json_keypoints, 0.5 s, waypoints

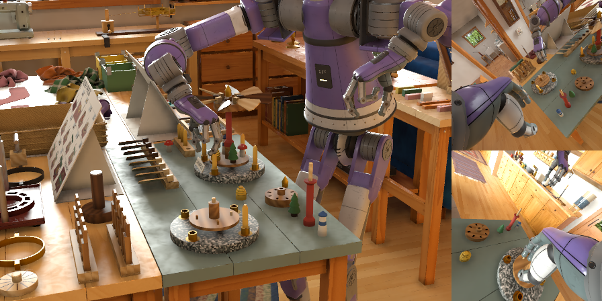R 481 -63 188, 1 3 -100, -12 99 3, 27, tips 15 26 124, 24 68 125, 6 68 125, -10 40 66. L 360 326 327, 0 0 -100, -70 71 0, 44, tips 15 -17 124, 23 -76 125, 6 -76 126, -10 -40 66. Base. Camera 1581 1000 701, -70 -63 -32, -67 75 -2
{"right": {"points": [479.4, -66.9, 307.6, 483.6, -86.1, 186.9, 477.7, -39.5, 188.4], "thumb": [14.8, 25.8, 124.2], "index": [23.6, 67.5, 125.4], "middle": [6.0, 68.0, 125.3], "ring": [-10.2, 40.2, 66.1]}, "left": {"points": [359.5, 326.2, 447.0, 337.4, 348.6, 326.9, 382.2, 303.3, 327.1], "thumb": [15.1, -17.4, 124.4], "index": [23.4, -76.2, 125.5], "middle": [6.3, -75.9, 125.8], "ring": [-9.8, -40.2, 65.7]}, "base": [0.0, 0.0, 0.000]}

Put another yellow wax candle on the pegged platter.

{"right": {"points": [411.1, -260.0, 306.0, 418.3, -280.0, 185.5, 402.7, -235.4, 186.5], "thumb": [14.9, 25.3, 124.2], "index": [23.7, 68.2, 125.4], "middle": [6.0, 68.3, 124.7], "ring": [-10.2, 40.1, 65.3]}, "left": {"points": [359.4, 326.3, 447.1, 337.5, 348.7, 327.0, 382.4, 303.4, 327.3], "thumb": [15.2, -17.2, 124.4], "index": [23.4, -76.3, 125.5], "ring": [-9.8, -40.3, 65.2]}}
